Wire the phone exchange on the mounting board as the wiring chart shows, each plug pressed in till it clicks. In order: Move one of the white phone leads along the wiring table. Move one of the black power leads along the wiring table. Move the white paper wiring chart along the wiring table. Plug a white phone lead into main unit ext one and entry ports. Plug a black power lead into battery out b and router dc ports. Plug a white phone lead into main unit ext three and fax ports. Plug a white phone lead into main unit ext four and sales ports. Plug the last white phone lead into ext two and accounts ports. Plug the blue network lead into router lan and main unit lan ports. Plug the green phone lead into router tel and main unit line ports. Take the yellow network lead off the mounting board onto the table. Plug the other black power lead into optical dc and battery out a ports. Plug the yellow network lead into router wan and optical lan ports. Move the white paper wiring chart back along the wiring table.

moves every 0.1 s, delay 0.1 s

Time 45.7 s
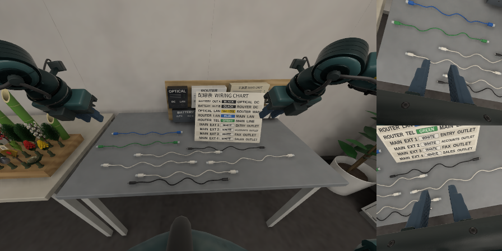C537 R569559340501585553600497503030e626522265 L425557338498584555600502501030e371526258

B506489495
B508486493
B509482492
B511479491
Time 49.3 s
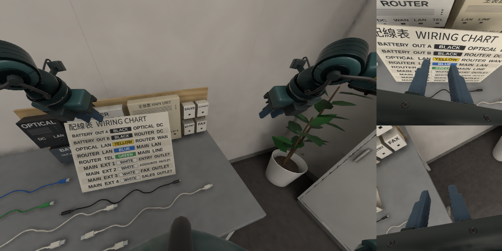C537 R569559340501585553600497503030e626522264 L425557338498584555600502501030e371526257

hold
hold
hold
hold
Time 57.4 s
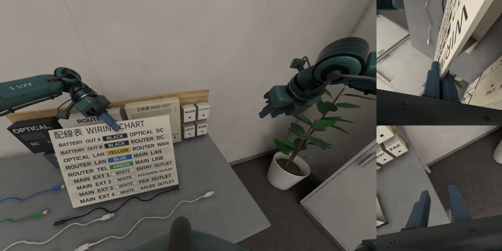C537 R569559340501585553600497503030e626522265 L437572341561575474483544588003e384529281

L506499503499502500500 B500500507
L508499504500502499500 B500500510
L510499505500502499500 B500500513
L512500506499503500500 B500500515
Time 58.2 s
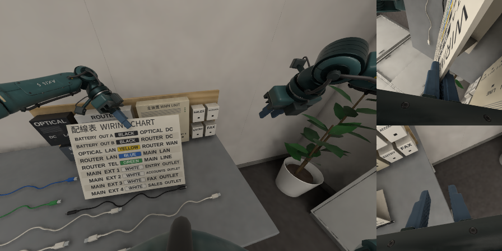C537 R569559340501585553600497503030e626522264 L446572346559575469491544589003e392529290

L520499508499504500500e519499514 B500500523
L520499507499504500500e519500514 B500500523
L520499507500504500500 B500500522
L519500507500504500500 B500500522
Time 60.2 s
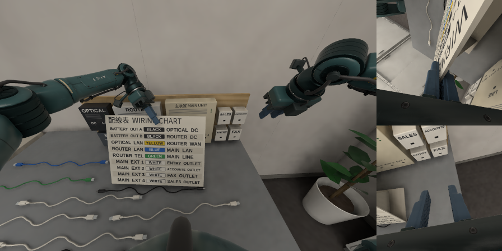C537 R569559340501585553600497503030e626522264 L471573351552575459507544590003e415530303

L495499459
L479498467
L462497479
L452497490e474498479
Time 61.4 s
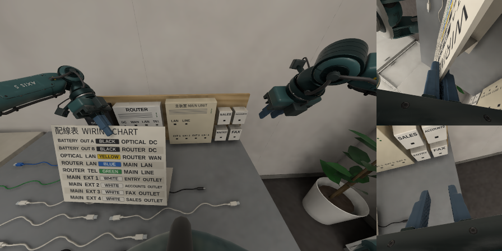C537 R569559340501585553600497503030e626522265 L434571334552575459507544589003e386529283

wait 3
B500501500
B500504500
B499507500
B499510500
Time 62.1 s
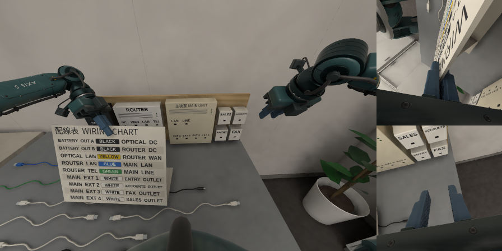C537 R569559340501585553600498503030e626522265 L434571334552575459507544589003e385529283

L499499499 B498512500
B498515500
B498518500
B498520500
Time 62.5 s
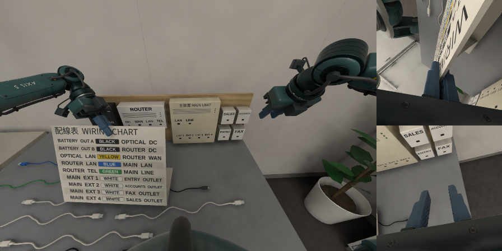C537 R569559340501585553600498503030e626522265 L434571334552575459507544589003e385529283

B497523500
B497525499
B497527499
B497528500
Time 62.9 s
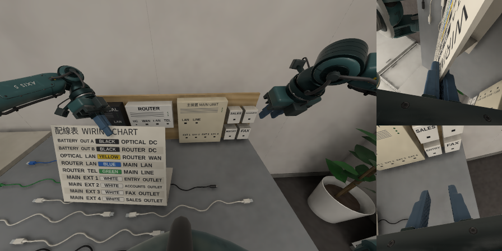C537 R569559340501585553600497503030e626522265 L434571334552575459507544589003e385529283

B497531500
B496533500
B496534500
B496535500
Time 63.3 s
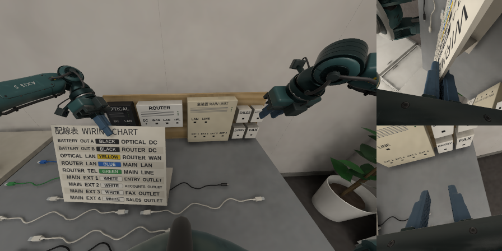C537 R569559340501585553600497503030e626522265 L434571334552575459507544589003e385529282

B496536499
B495538499
B495538500
B496539500
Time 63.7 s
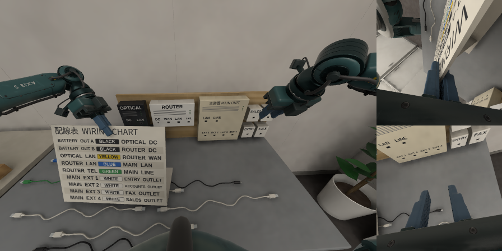C537 R569559340501585553600497503030e626522265 L434571334552575459507544589003e385529282

B496539500
B496539500
B495540500
B495540499
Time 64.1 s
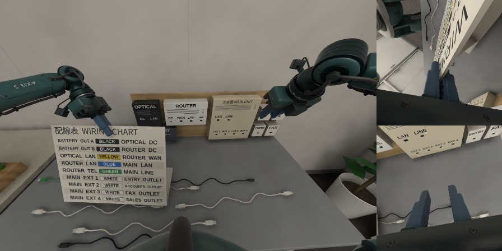C537 R569559340501585553600497503030e626522265 L434571334552575459507544589003e385529282

B495539499
B496538500
B496537500
B496536500
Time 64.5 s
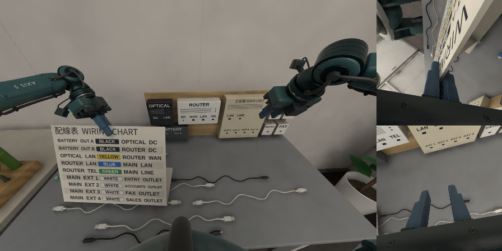C537 R569559340501585553600497503030e626522265 L434571334552575459507544589003e386529283

B496535500
B496534500
B496533499
B496531499
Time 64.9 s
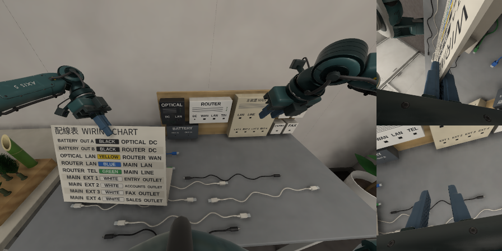C537 R569559340501585553600497503030e626522265 L434571334552575459507544589003e386529283

B497529500
B497527500
B497524500
B497522500
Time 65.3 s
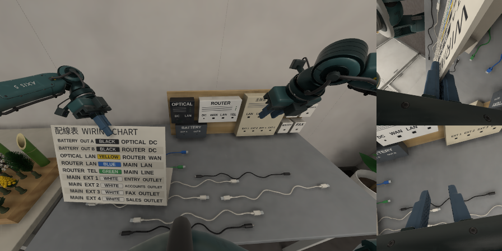C537 R569559340501585553600497503030e626522265 L434571334552575459507544589003e386529283

B498520500
B498518500
B498515500
B499512500
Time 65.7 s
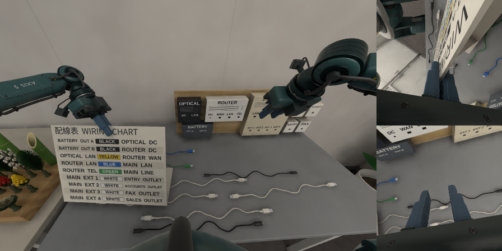C537 R569559340501585553600497503030e626522265 L434571334552575459507544589003e386529282

B499509500
B499507500
hold
hold
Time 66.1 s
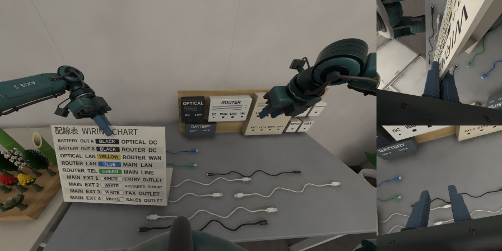C537 R569559340501585553600497503030e626522265 L434571334552575459507544589003e386529282

hold
hold
hold
L500499502500496500500
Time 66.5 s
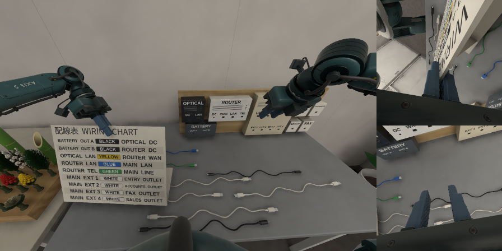C537 R569559340501585553600497503030e626522265 L434571334552575459507544589003e385529282

L500499504500491500500
L499499506499487500500
L499500508499484500500
L500499509500483500500
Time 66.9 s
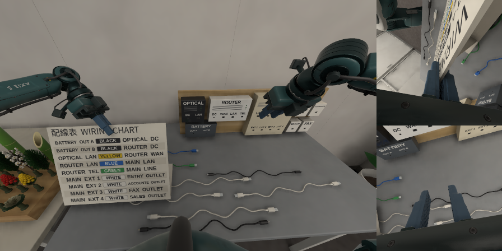C537 R569559340501585553600497503030e626522265 L434571335557575466496544590003e383529280

L499499509500483500500
L499499509500483500500
L499499509499482500500
L499499509499482500500
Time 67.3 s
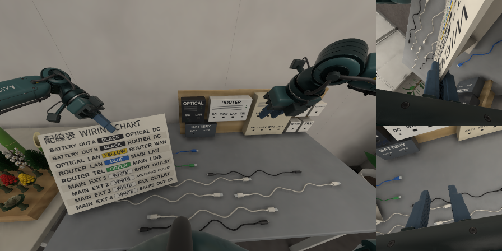C537 R569559340501585553600497503030e626522265 L434571339564575482473543586003e379530275

L499499509500482500500
L499499509500482500500
L499499509499483499500e494497488
L498499509499483499500e495496489
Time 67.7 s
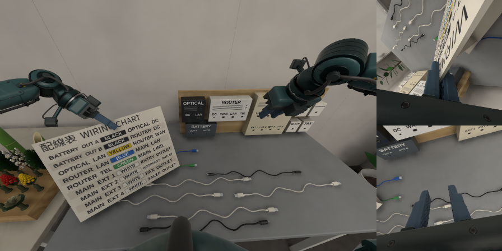C537 R569559340501585553600497503030e626522265 L433571343566575501450543575003e376530269

L498499510500483500500
L498499510500482500500
L499498509500482500500
L498499508499483500500
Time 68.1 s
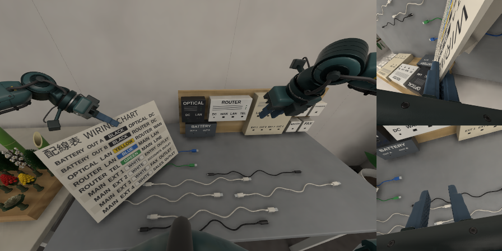C537 R569559340501585553600497503030e626522265 L433571347563575519431543559003e373529265

L498499509499483500500
L498500509499482500500
L498499509500482500500
L498499509500483499500
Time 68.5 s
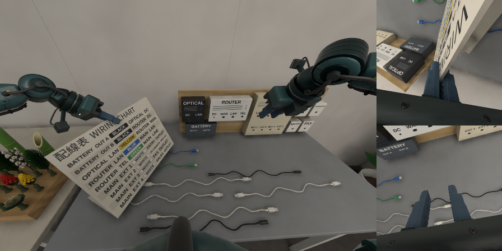C537 R569559340501585553600497503030e626522265 L432571351555575535418543537003e372528262

L498499509499483499500
L497500508499482499500e502490500
L497499507500482500500
L497498505500482500500
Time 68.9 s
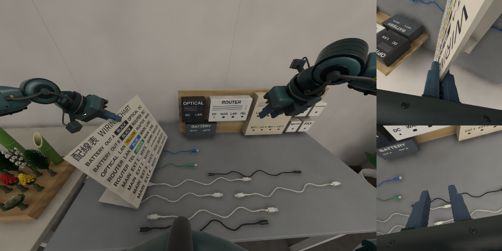C537 R569559340501585553600497503030e626522265 L431571355544575549411543514003e372525261

L498499503499483499500
L498499502499483499500
L498500501499482499500e502499504
L498499500500482499500
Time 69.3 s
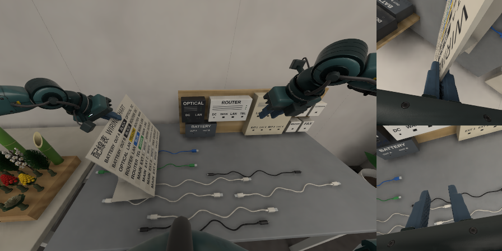C537 R569559340501585553600497503030e626522265 L430571356528575559410542489003e374522262

L498500500500483499500
L497499500499483499500
L497499500499482499500
L497499500500482499500
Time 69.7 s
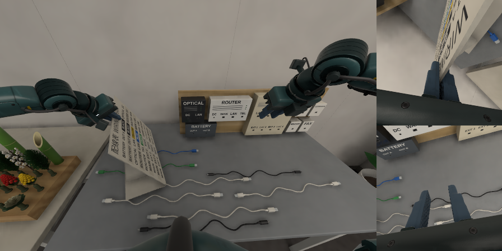C537 R569559340501585553600497503030e626522265 L429571356511576564416542465003e375520264

L497499499501482499500
L497499499500483499500
L497499500500483499500e513490514
L497500500500482499500
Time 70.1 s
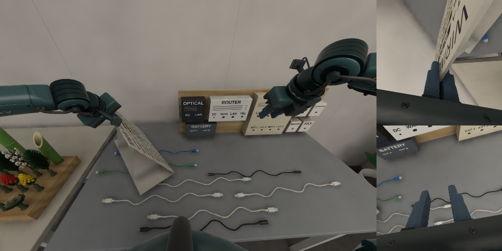C537 R569559340501585553600497503030e626522265 L428571356493575565429543444003e379518269

L497499498500482500500
L497499498500482500500
L498499499500483499500
L499500499500483499500
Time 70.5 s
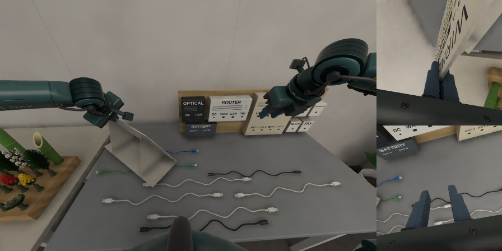C537 R569559340501585553600497503030e626522265 L427571356475575561448542426003e385514276

L498500498501482500500
L498499498501482500500
L498499498500483499500e518494514
L498500498500483499500
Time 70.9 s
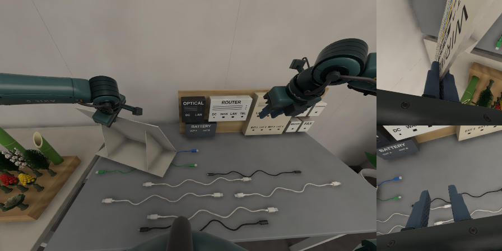C537 R569559340501585553600497503030e626522265 L426571355460575552470543415003e392512282

L498499499501482500500
L498500503501483500500
L498499511500485500500
L498499528500491500500
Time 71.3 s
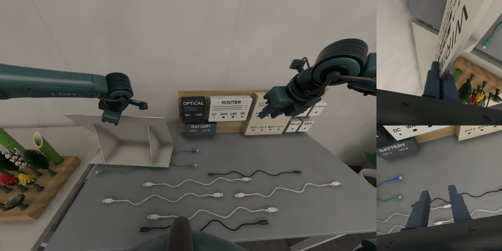C537 R569559340501585553600497503030e626522265 L425571356448576539494543410003e399511288

L498498545
L497499552502500500500
L497499553
L498499550
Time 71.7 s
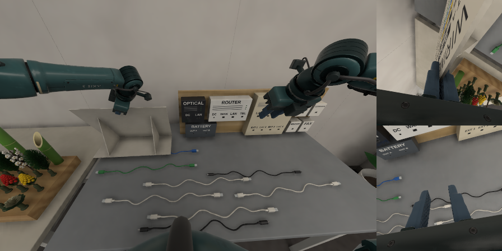C537 R569559340501585553600497503030e626522265 L424571372445576533503542409003e410515297

L498500546
L499504536
L500510525
L500512514
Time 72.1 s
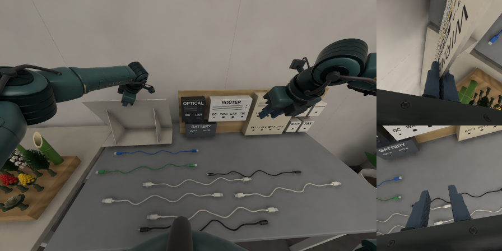C537 R569559340501585553600497503030e626522265 L424573391445576534503542409003e425524305

L500511506
L500506501
hold
hold
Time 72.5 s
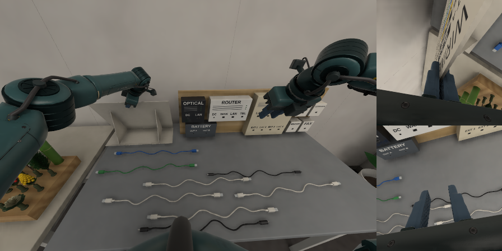C537 R569559340501585553600497503030e626522265 L424577395445576535502543410003e429528307

hold
L500501500499500501537
hold
hold
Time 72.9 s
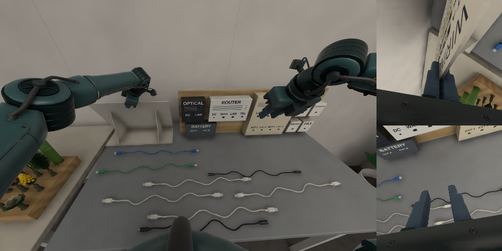C537 R569559340501585553600497503030e626522265 L424577395445576535502543410008e429528307

hold
hold
hold
hold
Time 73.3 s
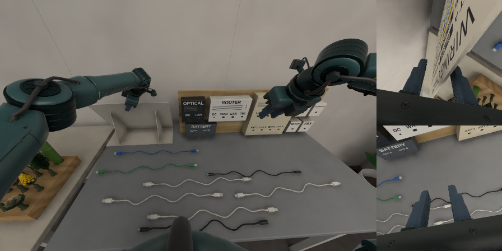C537 R569559340501585553600497503030e626522265 L424577395444575535502543410040e430529307

hold
L500494498
L500482494
L499470492
L499462495
